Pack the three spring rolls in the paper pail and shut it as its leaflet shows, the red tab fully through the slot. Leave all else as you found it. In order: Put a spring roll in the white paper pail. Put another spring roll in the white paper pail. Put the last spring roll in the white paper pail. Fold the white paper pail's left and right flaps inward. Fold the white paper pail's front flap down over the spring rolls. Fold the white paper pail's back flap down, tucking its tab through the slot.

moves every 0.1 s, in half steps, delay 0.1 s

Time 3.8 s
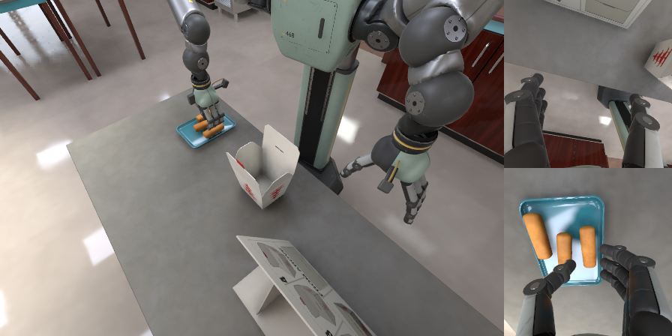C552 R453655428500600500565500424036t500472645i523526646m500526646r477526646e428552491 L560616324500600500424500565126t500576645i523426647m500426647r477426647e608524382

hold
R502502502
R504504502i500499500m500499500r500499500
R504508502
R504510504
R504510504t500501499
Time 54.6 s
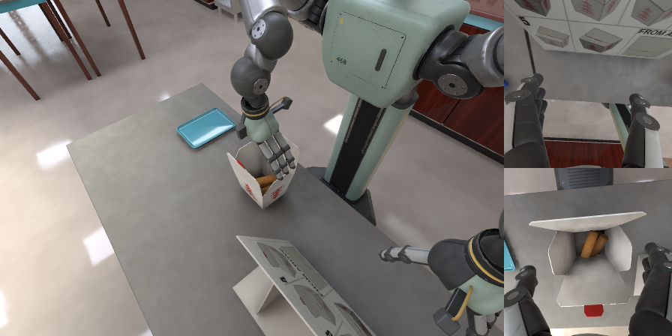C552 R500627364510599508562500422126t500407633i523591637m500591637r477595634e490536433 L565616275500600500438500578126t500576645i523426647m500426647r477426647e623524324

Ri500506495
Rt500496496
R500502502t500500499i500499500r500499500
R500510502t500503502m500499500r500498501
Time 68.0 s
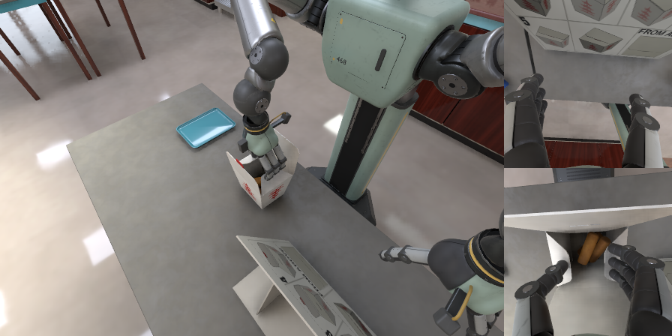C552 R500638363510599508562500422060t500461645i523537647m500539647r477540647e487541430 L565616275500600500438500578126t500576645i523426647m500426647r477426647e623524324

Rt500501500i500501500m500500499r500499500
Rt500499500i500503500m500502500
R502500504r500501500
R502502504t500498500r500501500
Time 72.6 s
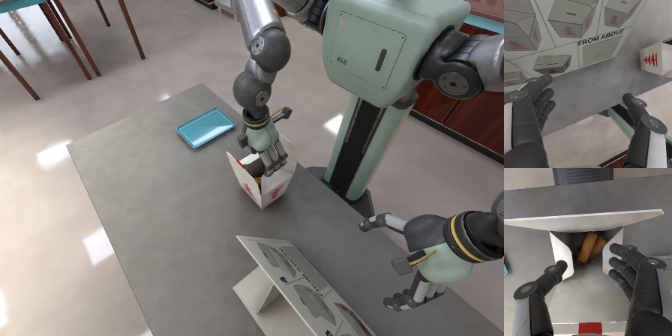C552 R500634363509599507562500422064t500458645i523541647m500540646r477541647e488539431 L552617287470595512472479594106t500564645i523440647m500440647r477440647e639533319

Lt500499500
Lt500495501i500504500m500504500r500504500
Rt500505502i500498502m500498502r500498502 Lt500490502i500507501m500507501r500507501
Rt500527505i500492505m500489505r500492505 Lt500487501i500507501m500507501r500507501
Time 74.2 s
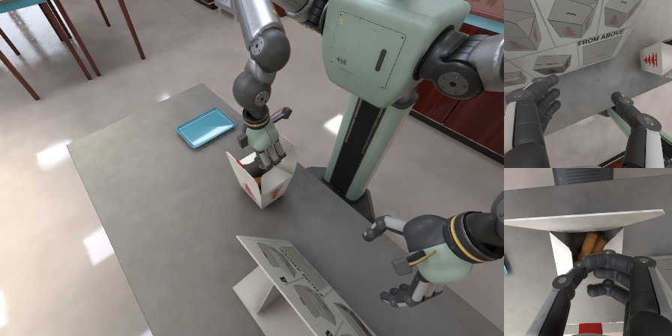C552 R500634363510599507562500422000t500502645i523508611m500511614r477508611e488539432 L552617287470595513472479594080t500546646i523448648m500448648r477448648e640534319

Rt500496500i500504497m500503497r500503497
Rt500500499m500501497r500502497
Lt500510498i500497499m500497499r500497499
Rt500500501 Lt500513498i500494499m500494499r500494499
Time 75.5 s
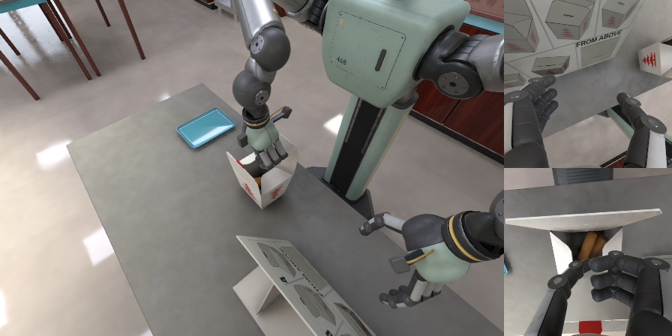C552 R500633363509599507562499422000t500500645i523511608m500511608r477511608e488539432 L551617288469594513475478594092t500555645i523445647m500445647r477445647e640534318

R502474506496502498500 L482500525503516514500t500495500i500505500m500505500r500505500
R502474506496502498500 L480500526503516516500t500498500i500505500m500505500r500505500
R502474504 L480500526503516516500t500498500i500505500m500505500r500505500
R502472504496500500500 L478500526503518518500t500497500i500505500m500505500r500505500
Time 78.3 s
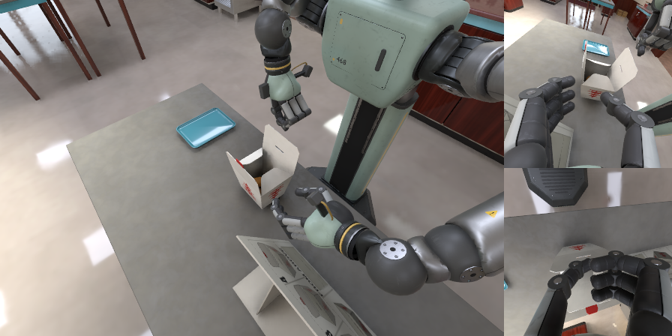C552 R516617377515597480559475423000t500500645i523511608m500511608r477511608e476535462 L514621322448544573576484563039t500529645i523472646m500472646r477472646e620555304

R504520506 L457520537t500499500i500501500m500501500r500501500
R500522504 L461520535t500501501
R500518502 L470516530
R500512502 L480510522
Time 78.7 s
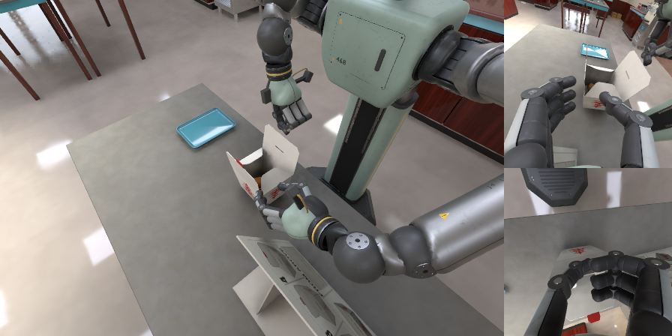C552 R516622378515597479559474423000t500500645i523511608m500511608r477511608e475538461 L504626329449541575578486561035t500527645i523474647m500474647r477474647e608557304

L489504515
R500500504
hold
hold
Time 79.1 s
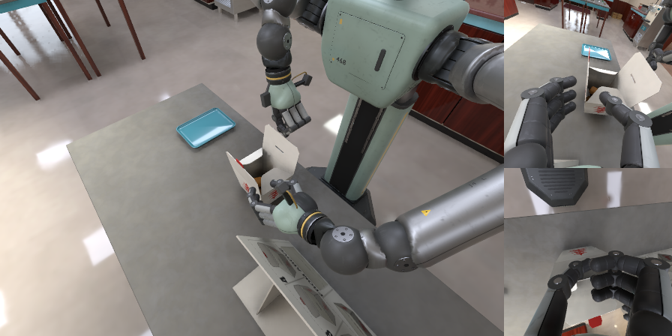C552 R516624378515597479559474423000t500500645i523511608m500511608r477511608e475538461 L501627331449541575578486561035t500527645i523474646m500474646r477474646e606557304

hold
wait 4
L499500508t500499500
L497502512t500495499i500502500m500502500r500502500
L493506519t500498500i500501500m500501500r500501500
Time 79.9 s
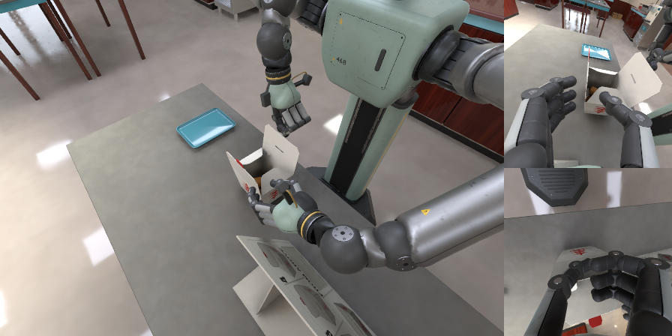C552 R516624378515597479559474423000t500500645i523511608m500511608r477511608e475538461 L501628332449541575578486561034t500526645i523474646m500474646r477474646e606557305

L488508523t500496500i500504500m500504500r500504500
L486510525i500505500m500505500r500505500
L486512525498502500500t500494498i500503499m500503499r500503499
L486512525t500499500i500501500m500501500r500501500
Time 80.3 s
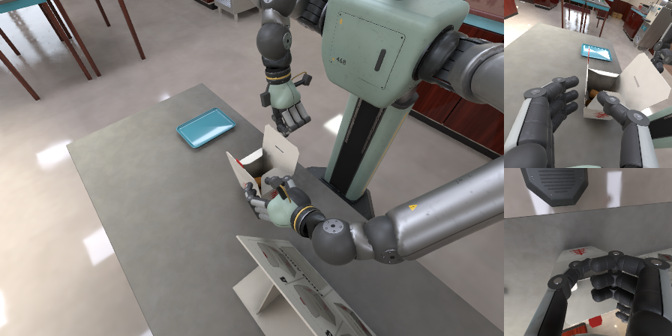C552 R516624378515597479559474423000t500500645i523511608m500511608r477511608e475538461 L498630337449542575579486560026t500522645i523479646m500479646r477479646e602558305

L486512525t500496500i500503500m500503500r500503500
L488510523i500504501m500504501r500504501
L488510523t500496500
L489508519t500497500i500504500m500504500r500504500
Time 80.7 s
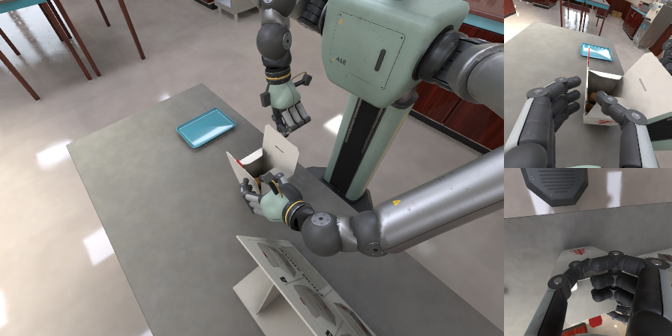C552 R516624378515597479559474423000t500500645i523511608m500511608r477511608e475538461 L495633342450542576579486560019t500519645i523482647m500482647r477482647e598559306

L493504515t500494498i500503499m500503499r500503499
Lt500499500i500502500m500502500r500502500
Lt500498499i500502499m500502499r500502499
Lt500495498i500504499m500504499r500504499
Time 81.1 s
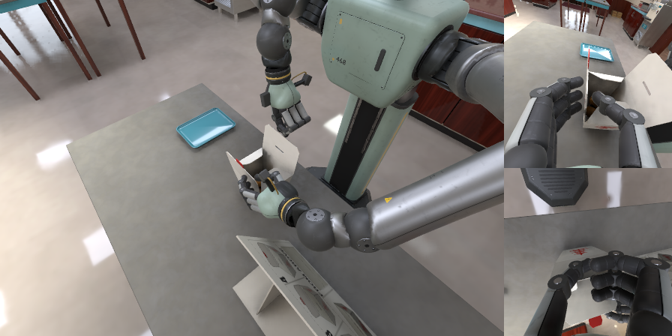C552 R516624378515597479559474423000t500500645i523511608m500511608r477511608e475538461 L494634343450542575579486560010t500514643i523486646m500486646r477486646e597559306

Lt500501501i500501500m500501500r500501500
hold
Lt500499502i500503501m500503501r500503501
Lt500497501
Lt500496500i500505500m500505500r500505500
Lt500495500i500505500m500505500r500505500
Lt500495500i500505500m500505500r500505500
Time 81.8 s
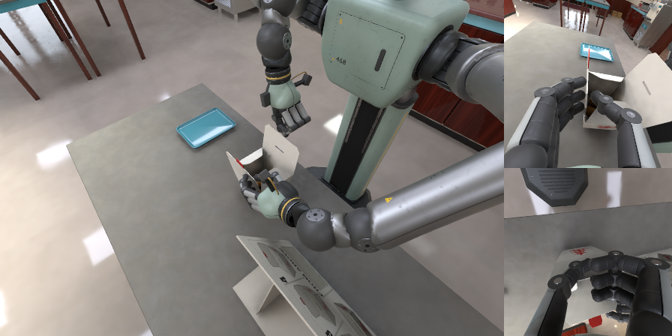C552 R516624378515597479559474423000t500500645i523511608m500511608r477511608e475538461 L494634343450542575579486560006t500513645i523489647m500489647r477489647e597559306

Lt500495500i500505500m500505500r500505500
Lt500499500i500501500m500501500r500501500
Lt500497498i500501499m500502499r500502499
Lt500493496i500502498m500503498r500503498
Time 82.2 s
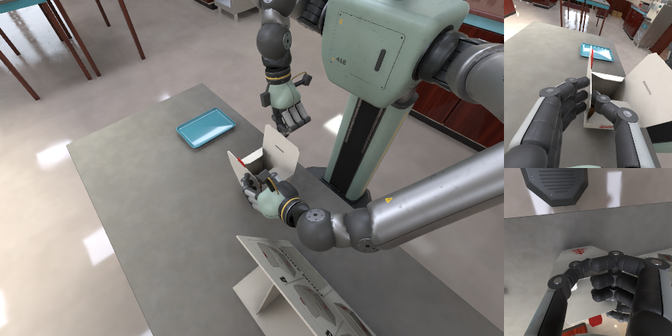C552 R516624378515597479559474423000t500500645i523511608m500511608r477511608e475538461 L494634343450542575579486560000t500510646i523493647m500493647r477492647e597559306

Lt500492496i500503498m500504498r500504498
Lr500504498
Lt500492497i500504499m500504498r500505498
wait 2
R498500500
R492502497500500498500
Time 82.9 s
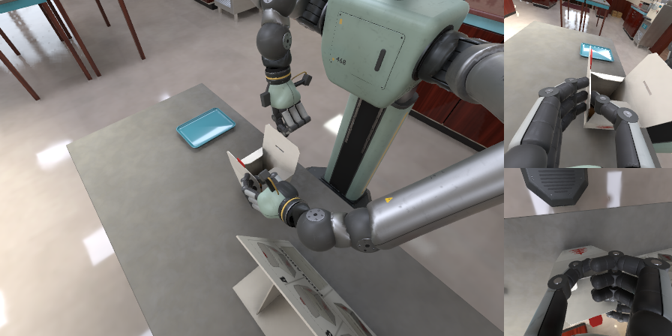C552 R516624378515597479559474423000t500500645i523511608m500511608r477511608e475538461 L494634343450542575579486560000t500508645i523493647m500493646r477493646e597559306

R488504495
R484504495
R479500492
R477498490
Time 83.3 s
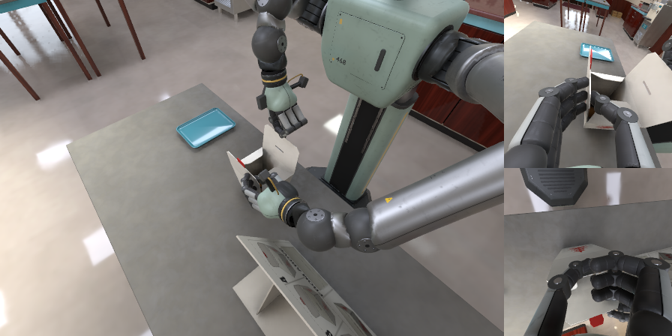C552 R513624377516596479559474423000t500500645i523511608m500511608r477511608e474539460 L494634343450542575579486560000t500508645i523493647m500493646r477493646e597559306

R479500488
R479500488
R481502485
R481504485
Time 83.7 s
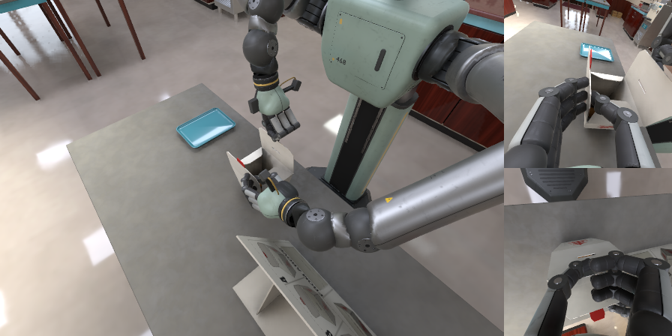C552 R509625373516596479559474423000t500500645i523511608m500511608r477511608e474540459 L494634343450542575579486560000t500508645i523493647m500493646r477493646e597559306

R481506485e503500486
R481506487
R483508487
R485510489
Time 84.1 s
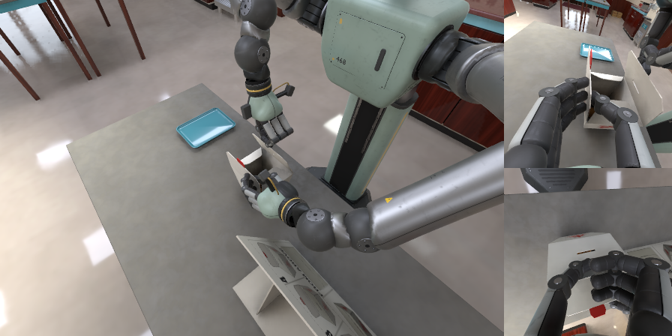C552 R504626370516597480559474423000t500500645i523511608m500511608r477511608e474540457 L494634343449542575579486560000t500508645i523493647m500493646r477493646e597559306

R485510489t500500501
R483512491
R483514491
R483516491
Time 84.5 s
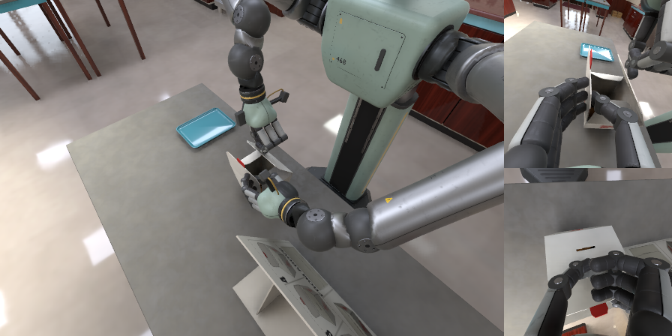C552 R500629367516597480559474423000t500500645i523511608m500511608r477511608e473543454 L494634343450542575579486560000t500508645i523493647m500493646r477493646e597559306

R485518491
R487518491
R489520493t500499500
R492522495
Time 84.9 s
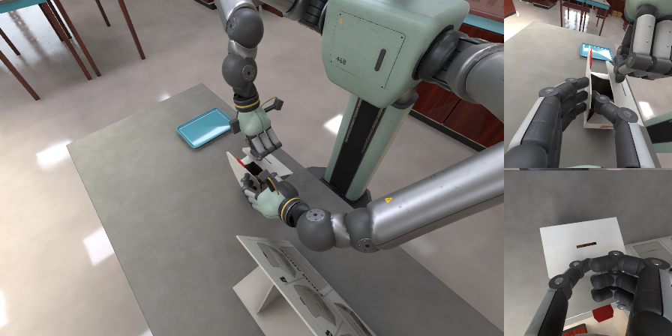C552 R497633364516596480559474423000t500500646i523511608m500511608r477511608e473545452 L494634343450542575579486560000t500508645i523493647m500493646r477493647e597559306

R492522497
R494518496t500499500
R496516498
R498512500
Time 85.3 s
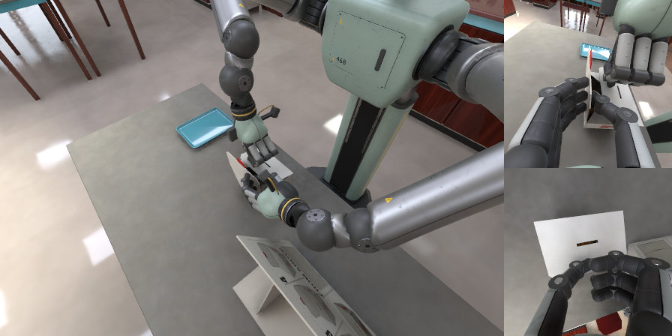C552 R495637363516597480559474423000t500500645i523511608m500511608r477511608e472547450 L494634343450542575579486560000t500508645i523493647m500493646r477493647e597559306

Rt500499500
hold
hold
R500500502
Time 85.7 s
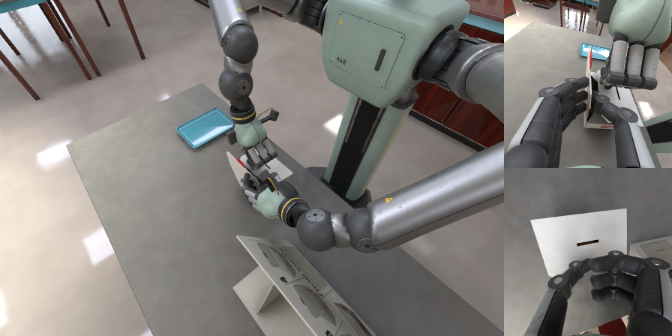C552 R495639363516597480559474423000t500500645i523511608m500511608r477511608e472548450 L494634343450542575579486560000t500508645i523493647m500493646r477493647e597559306

R500504502
R500506504
R500506504
R502508504
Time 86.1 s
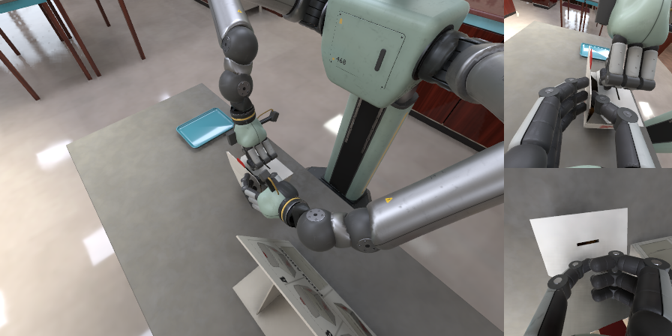C552 R495640363516596479559474423000t500500645i523511608m500511608r477511608e472549450 L494634343450542575579486560000t500508645i523493647m500493646r477493646e597559306

R502508502
R502508502t500499501
R502506502e504500494
R502506502
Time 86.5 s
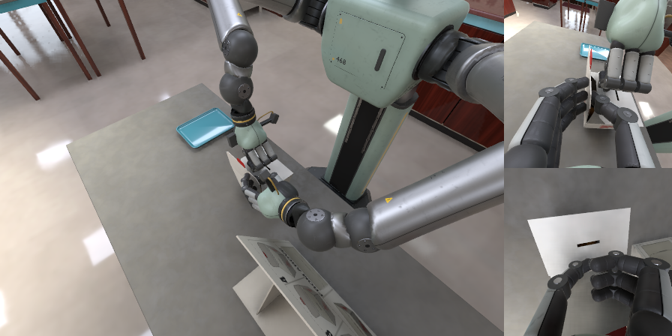C552 R495642363516596479559474423000t500500645i523511608m500511608r477511608e472549449 L494634343450542575579486560000t500508645i523493647m500493646r477493646e597559306

R502498502
hold
R500498502
hold
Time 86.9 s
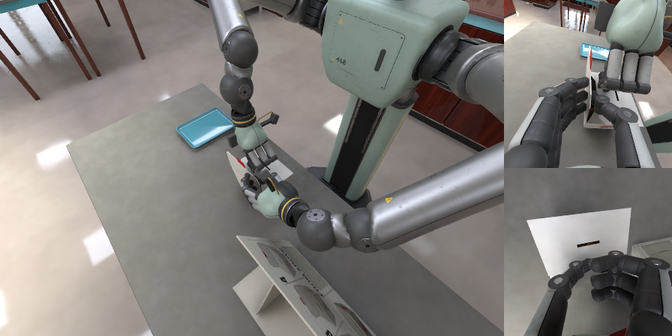C552 R495642363516597479559474423000t500500645i523511608m500511608r477511608e472549449 L494634343450542575579486560000t500508645i523493647m500493646r477493647e597559306

hold
hold
hold
hold
hold
hold
Li500505498m500504499
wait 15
R502492502
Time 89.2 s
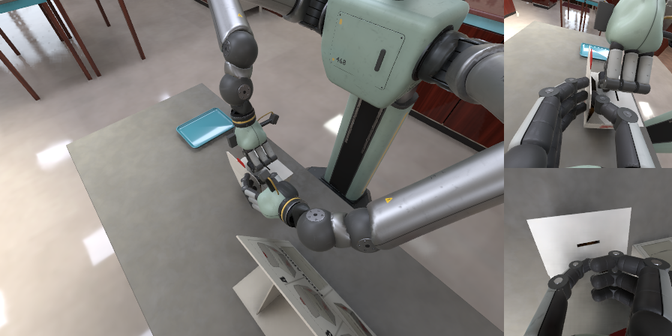C552 R495642363516596479559474423000t500500645i523511608m500511608r477511608e472549449 L494634343450542575579486560000t500508645i523494647m500493647r477493647e597559306

R502484502
R502476504
R502470506
R502464506500500502500
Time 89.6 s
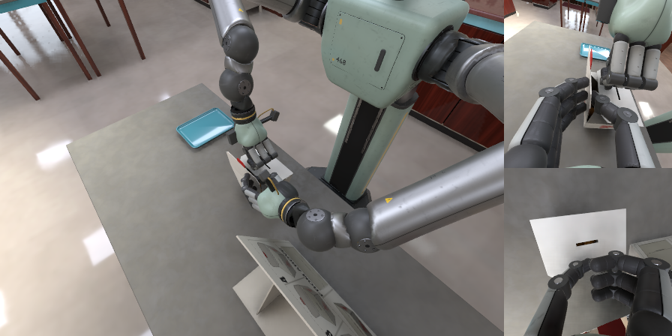C552 R495638363516596479559474423000t500500645i523511608m500511608r477511608e472548450 L494634343450542575579486560000t500508645i523494646m500493647r477493647e597559306

R504460506
R502458504
R500460502t500501500
R500460500
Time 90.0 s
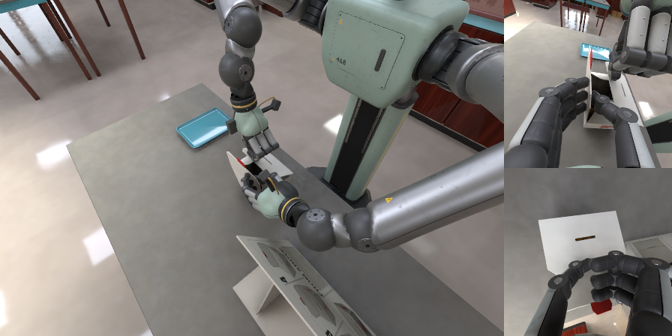C552 R496630363515597479559474423000t500500645i523511608m500511608r477511608e474544452 L494634343450542575579486560000t500508645i523494646m500493647r477493647e597559306

R500458500
R498458500
R496460500
R494464498502498502500
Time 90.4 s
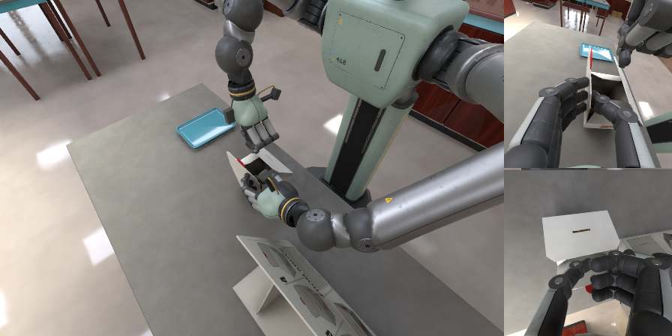C552 R495620363515597479559474423000t500501645i523511608m500511608r477511608e476539453 L494634343450542575579486560000t500508645i523494646m500493647r477493647e597559306

R490468495504498504500t500499500
R485476485509500507500
R478486480513500509500
R476492476515500511500 Lr500504499
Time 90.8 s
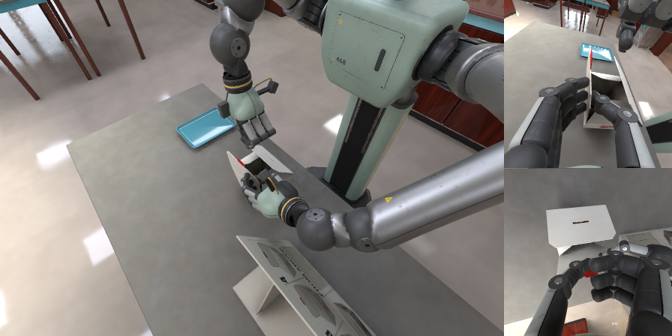C552 R492616360512598484560480423000t500500645i523511608m500511608r477511608e480536449 L494634343450542575579486560000t500508645i523494646m500493647r477493647e597559306

R472496476513500511500
R472498476509500507500
R470502476504500506500
R470508480502500504500e523506460
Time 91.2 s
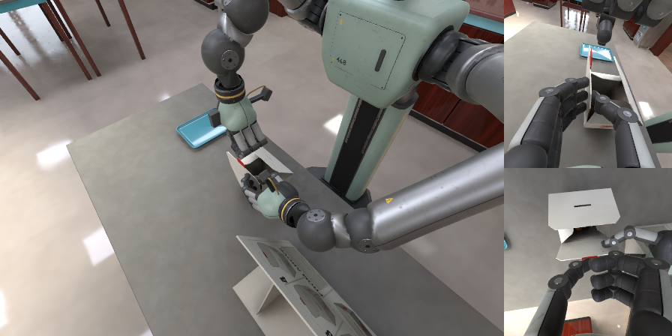C552 R485615354506600493561491422000t500500645i523511608m500511608r477511608e490534435 L494634343450542575579486560000t500508645i523494646m500493647r477493647e597559306

R473512484
R483516489
R494524496
R498522502
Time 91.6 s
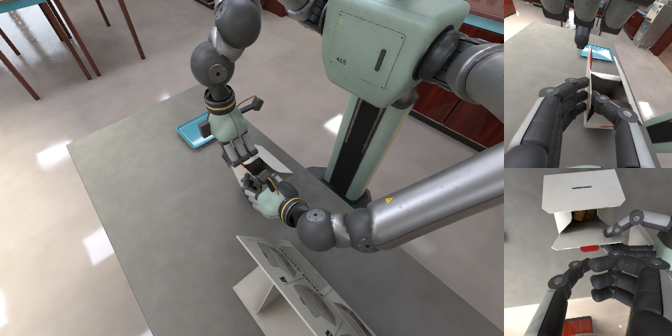C552 R481619350505600493561492422000t500500645i523511608m500511608r477511608e491536431 L494634343450542575579486560000t500508645i523494646m500493647r477493647e597559306

R500514504
R502506504
hold
R500500504
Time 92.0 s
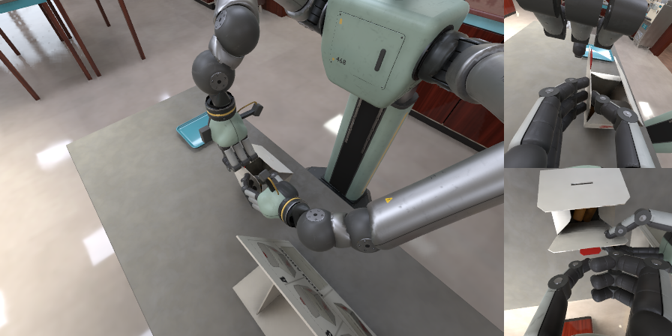C552 R481621350505600493561492422000t500500645i523511608m500511608r477511608e490537431 L494634343450542575579486560000t500508645i523494646m500493647r477493647e597559306

hold
R500498504
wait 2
R502498506
R504500506
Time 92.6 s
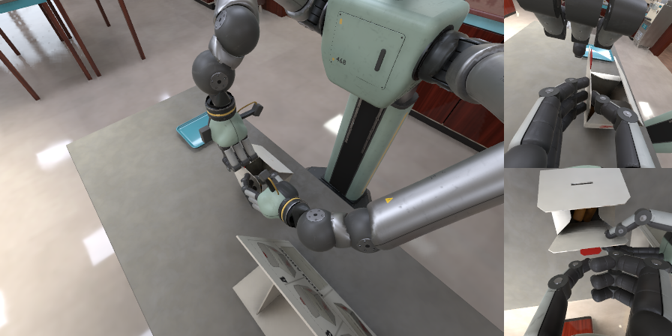C552 R481621351505600493561492422000t500500645i523511608m500511608r477511608e490537431 L494634343450542575579486560000t500508645i523494646m500493647r477493647e597559306

R507502508500502500500
R509502507
R509500507
R509498509
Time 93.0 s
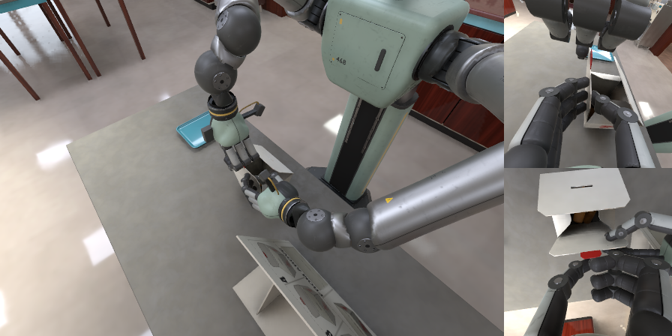C552 R482622351505600493561492421000t500500645i523511608m500511608r477511608e489537432 L494634343450542575579486560000t500508645i523494646m500493647r477493647e597559306

R507496510
R507494510500500498500
R509494507500502498500
R509494507500504500500t500501500 Li500503499m500505498r500505498
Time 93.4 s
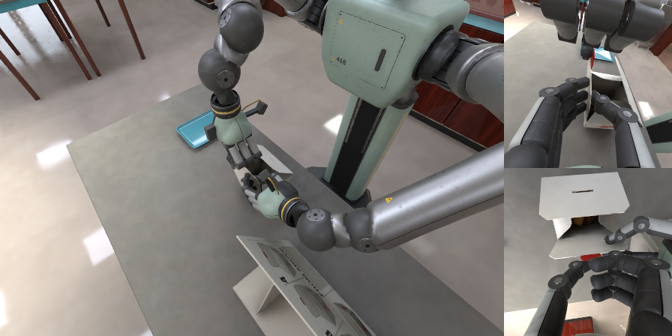C552 R484621352505600493561491421000t500500645i523511608m500511608r477511608e489537433 L494634343450542575579486560000t500509645i523494646m500493647r477493647e597559306

R511496509500504500500
R511496511500504500500
R511500511500506500500t500501499
R509502511500508500500
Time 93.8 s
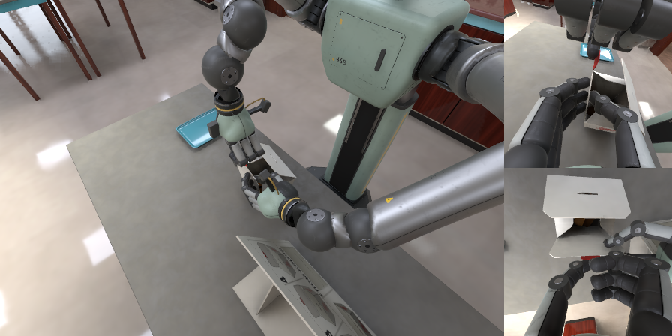C552 R485621354505600493558491419000t500500646i523511608m500511608r477511608e488536434 L494634343450542576579487560000t500509645i523495646m500494647r477492647e597559306

R509504511500508500500
R509506509500508500500
R507506508500508500500
R507506508500508500500t500499500 Lt500492496i500500499m500504498r500507497
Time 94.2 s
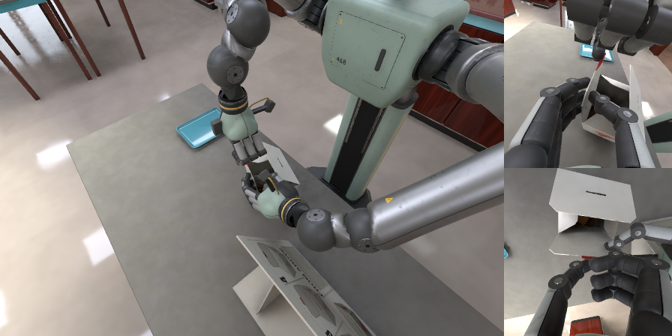C552 R487622355504600493553492415000t500501644i523511608m500511608r477511608e486537436 L494634343450542576579487560000t500509645i523495646m500494647r477491648e597559306

R506508506500508500500
R506510504500508498500
R506508504500508498500t500499501
R506508504500506500500 Li500502499
